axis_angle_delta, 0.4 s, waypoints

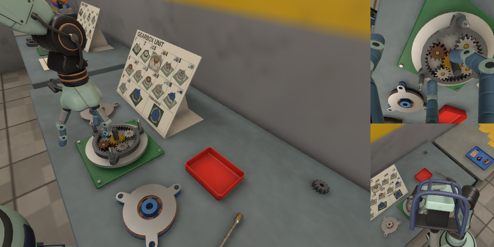R 247 184 111, 0 0 -100, 94 33 0, 85, tips 0 -79 147, 31 18 147, -31 18 146. Base. Camera 350 -281 465, 28 73 -62, 94 -33 3

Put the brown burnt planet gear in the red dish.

position: -0.1 0.0 -6.2; gripper: 8.8; thumb: 0.0 -0.5 -0.1; index: 0.0 0.0 0.0; middle: 0.0 0.0 0.0
